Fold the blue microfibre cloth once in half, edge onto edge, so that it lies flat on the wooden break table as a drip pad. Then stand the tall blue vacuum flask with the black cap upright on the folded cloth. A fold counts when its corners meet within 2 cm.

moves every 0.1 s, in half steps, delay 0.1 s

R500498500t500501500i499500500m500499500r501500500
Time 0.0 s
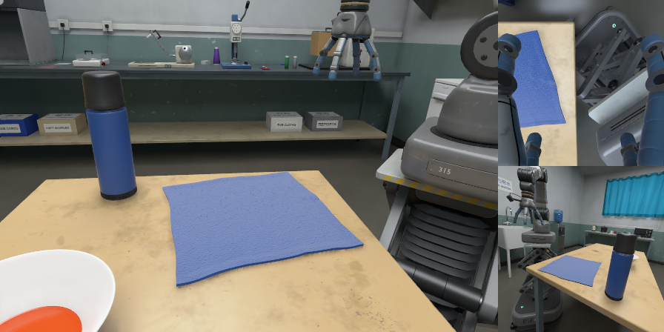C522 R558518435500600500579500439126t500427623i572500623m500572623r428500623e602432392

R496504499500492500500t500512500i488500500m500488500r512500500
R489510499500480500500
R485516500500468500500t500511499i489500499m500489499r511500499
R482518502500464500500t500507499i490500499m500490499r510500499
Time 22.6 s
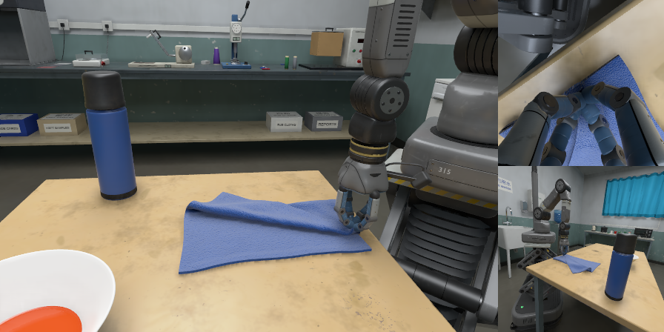C522 R552577370499600500405499470000t500498621i510500622m500507621r495500624e560452373

R501494502t500498497i491500493m500493494r507500490
R500494500t500483502i509500500m500512501r486500498
R500492500t500480503i512500501m500515502r482500500
R500486500i512500501m500516502r485500501
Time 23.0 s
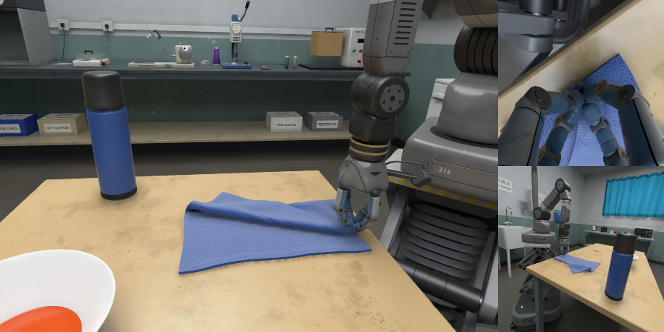C522 R551576370499600500405499469022t500482622i518500622m500517622r484500622e561451373

R501470502t500493502m500510502r491500502
R499454503i502500501m500503501
R485440511500508500500m500499500
R465434521500518500500
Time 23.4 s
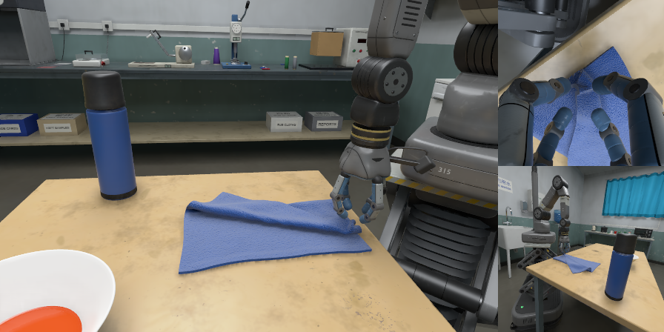C522 R550567371499600500404499471032t500478624i523500623m500523623r478500623e568444376

R445444532500526500500i499500500
R431460540500528500500
R422478545502530499500
R418492547502530499500
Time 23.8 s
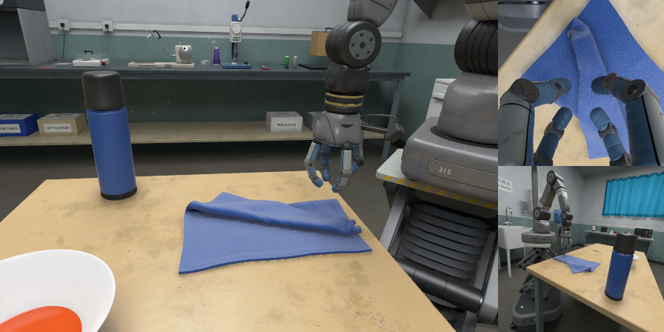C522 R534558380499600500400499495030t500478624i522500624m500522623r478500623e570442383

R416500547500530500500
R418502547500528500500
R418502547501528502500
R416504547501530502500
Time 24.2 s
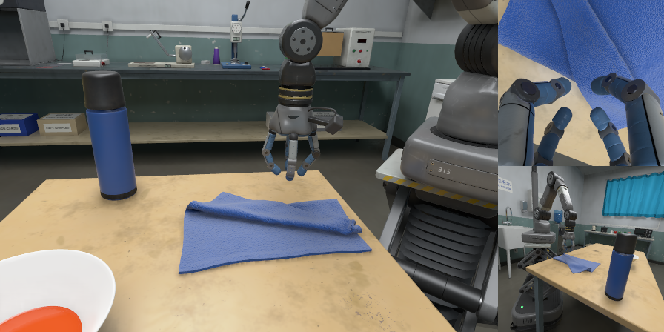C522 R516558390500600500401500516030t500478624i522500624m500522623r478500623e561449388

R418504547501530502500
R418504547503528501500
R422502545503526501500
R427502542501526502500
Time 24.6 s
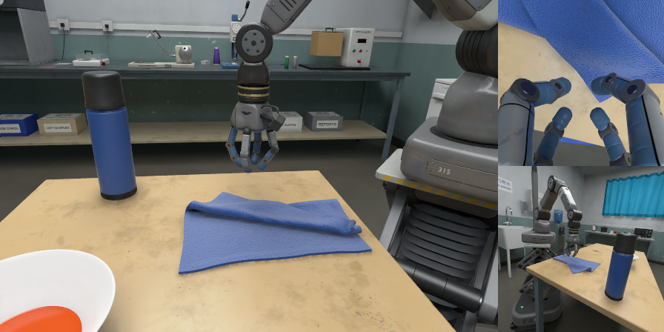C522 R500559398500600500406500534030t500478624i522500624m500522623r478500623e552459393

R440500536501522502500
R455500524501516502500
R477500513501508502500
hold
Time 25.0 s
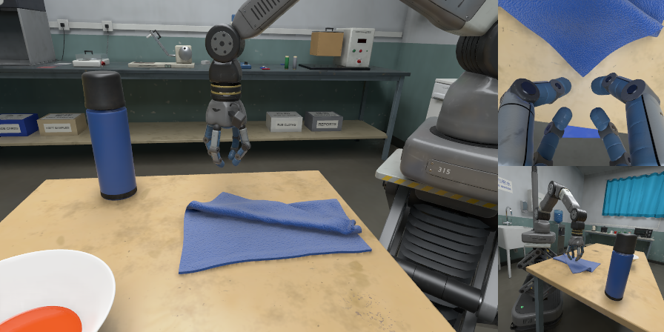C522 R490560404500600501411499546030t500478624i522500624m500522623r478500623e547467396

hold
R502496499
hold
hold
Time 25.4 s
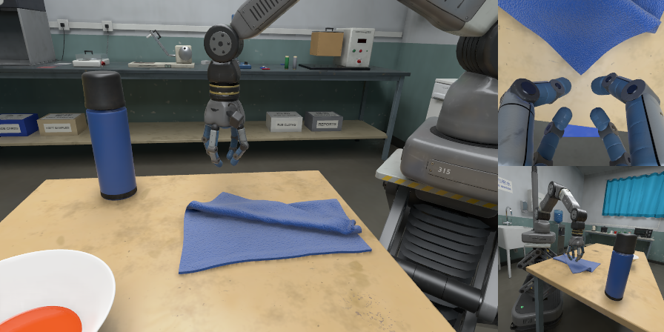C522 R490560404499600501411499546030t500478624i522500624m500522623r478500623e548467396

R502516499
R501546497
R500572494
R502584493
R501572497
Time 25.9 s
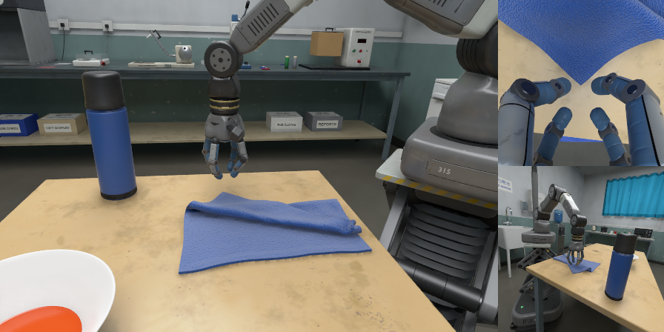C522 R490574403500600501411499546030t500478624i522500624m500522623r478500623e543475396

R502546499
R503522501
R503510501
R503510501
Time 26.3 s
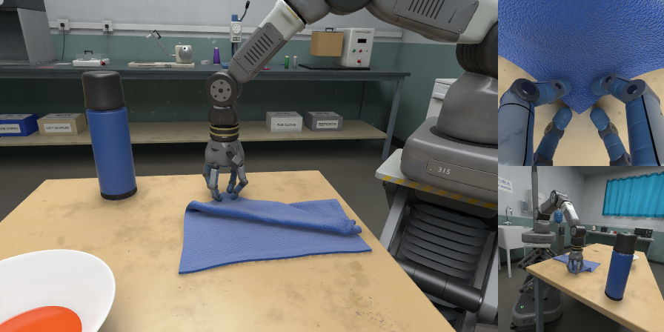C522 R490580403499600501411499546030t500479623i521500623m500522623r478500623e542479396

R503506501t500499500
hold
hold
Rt500504500i496500500m500495500r506500500
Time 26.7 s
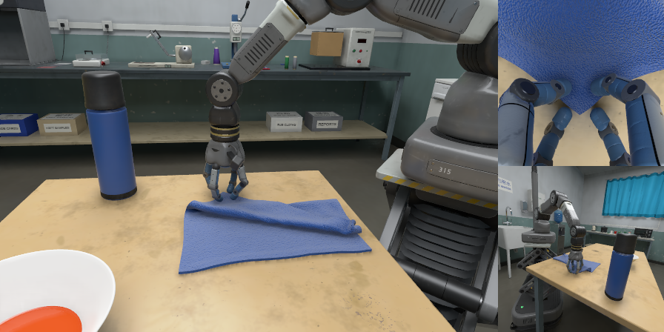C522 R490580403499600500411499546030t500479623i521500623m500522623r478500623e542479396

hold
hold
R501506502t500504501i496500501m500495500r506500500
Rt500504501m500495500r506500500
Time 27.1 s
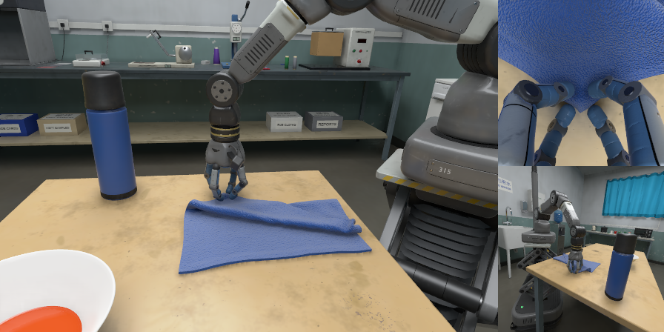C522 R490580403499600500411499546021t500483623i517500622m500517623r484500624e542479396

Ri497500501m500495500r506500500
R501506502t500505500i496500500m500495500r506500499
Rt500505500i495500500m500494500r507500499
Rt500500499m500494500r507500499
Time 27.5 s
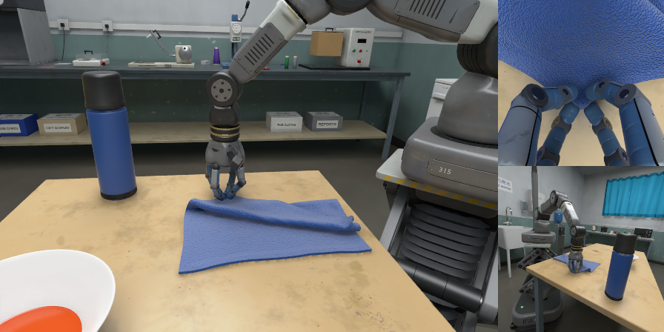C522 R490580403499600500411499546011t500488623i514500623m500513624r489500624e542479396

Rt500499500i495500500m500494499r507500499
Ri499500500m500492499r504500499
Rm500492498r503500498
Rm500491500
Rt500507497i489500495m500486492r515500492
Rt500520488i472500481m500469476r532500477
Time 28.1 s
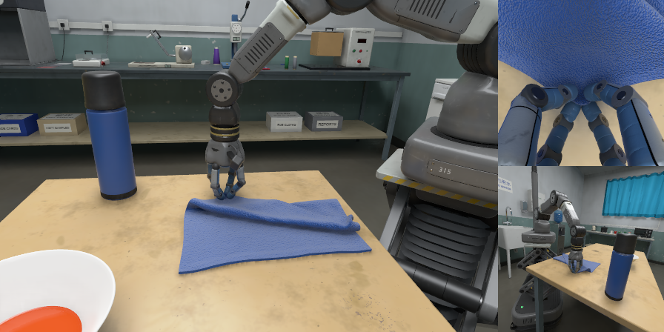C522 R490580403499600501411498546009t500486623i513500623m500509626r490500624e542479396

Rt500530476i460500462m500459454r542500458
Rt500531474i459500458m500458451r543500453
Ri460500460
Rm500460453r541500455
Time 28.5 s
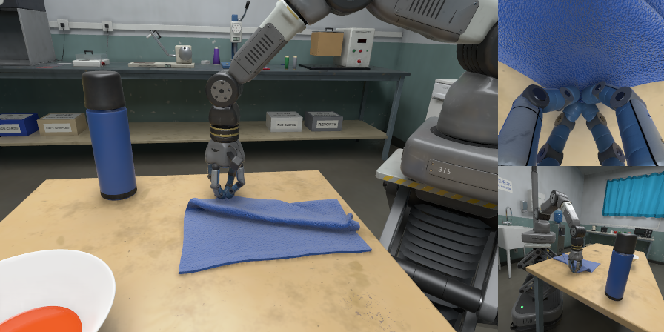C522 R490580403499600501411499546004t500489622i510500622m500506624r494500623e542479396

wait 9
R505484490
R508464479
R506446460
R505440444
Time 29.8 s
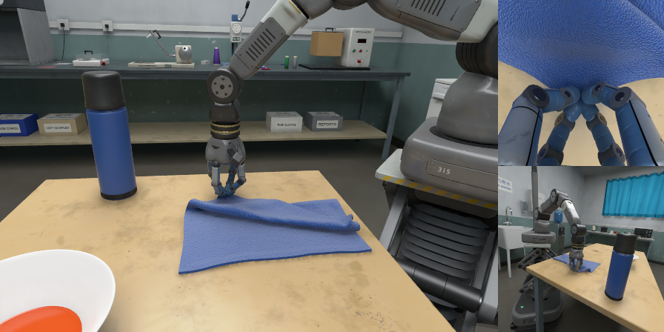C522 R491574398499600501411499546004t500489622i510500622m500506624r494500623e544473393

R499446431
R491460423
R483478417
R480494416
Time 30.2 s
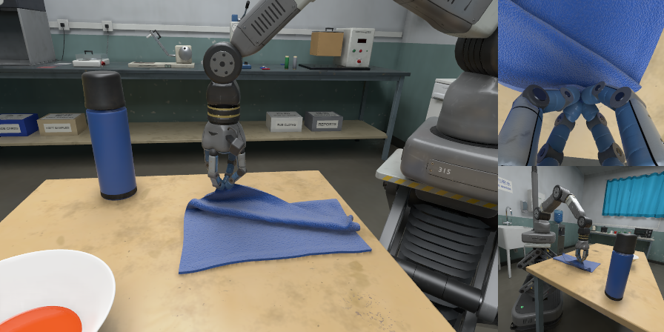C522 R490566384499600501411499546004t500489622i510500622m500506624r494500623e545469384

R478510417
R480524422
R482536435
R486540450
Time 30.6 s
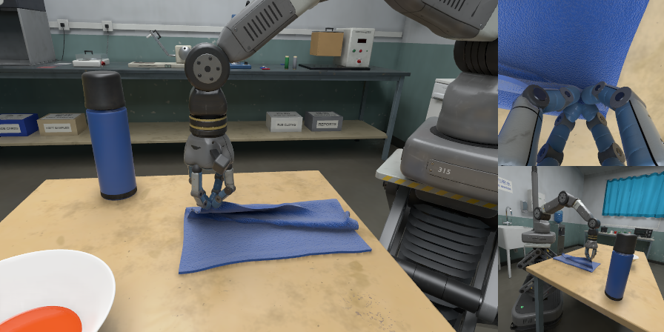C522 R485569366500600501411499546004t500489622i510500621m500506624r494500623e542479375

R491534465
R495522476
R497510490
R499502498
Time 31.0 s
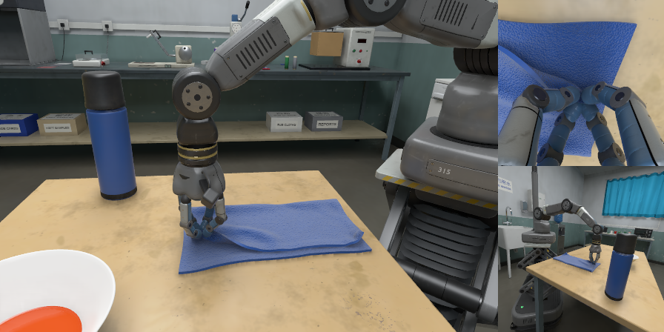C522 R483576359499600501411499546004t500489622i510500621m500506624r494500623e541486372

hold
hold
hold
R502492493
R504490486
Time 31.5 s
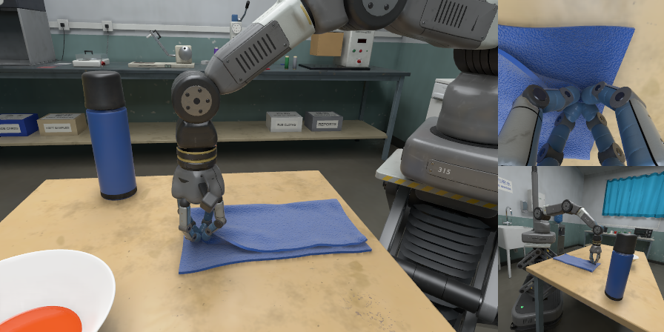C522 R483576359499600501411499546004t500489622i510500621m500506624r494500623e541486372

R505496482
R505504482
hold
hold
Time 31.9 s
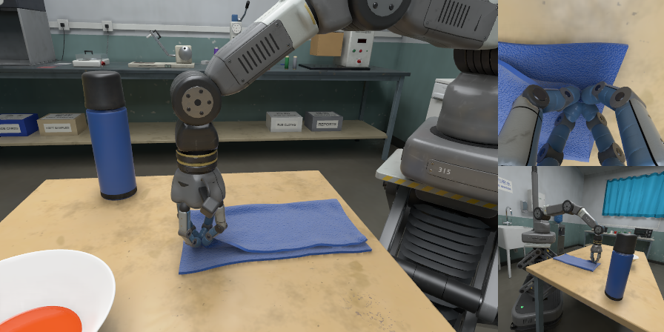C522 R483576355499600501411499546004t500489622i510500621m500506624r494500623e542486370

R503498501
hold
Rt500529476i461500462m500460455r540500456
R500496500t500521484i470500475m500469469r531500471
R500494500t500503496i493500494m500494491r506500493
R503494501t500489501i512500501m500515499r484500500
